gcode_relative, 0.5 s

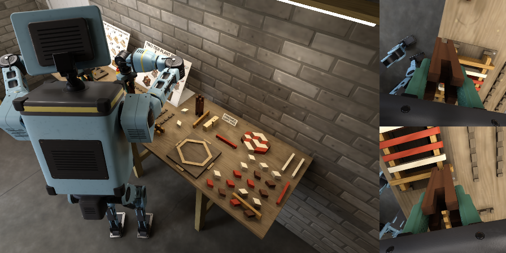R 453 -89 162, 0 0 -100, 76 -65 0, 36. L 462 153 202, 0 0 -100, 77 -64 0, 36. Base. Camera -680 -474 1076, 67 1 -74, 2 -100 0

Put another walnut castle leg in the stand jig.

T1 G91 G1 X-1.0 Y2.0 Z-3.6 A0.0 B0.0 C0.0 S25.8
T2 G91 G1 X0.0 Y0.0 Z0.0 A0.0 B0.0 C0.0 S25.8
